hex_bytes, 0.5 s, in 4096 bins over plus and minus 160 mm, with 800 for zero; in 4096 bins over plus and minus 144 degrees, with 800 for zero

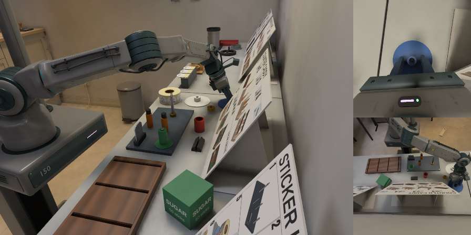R 206 453 958, 46 89 -3, -8 1 -100, 46. Camera 1235, -3 48 88, 100 6 0

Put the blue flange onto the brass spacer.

8457FE777800800800DEF
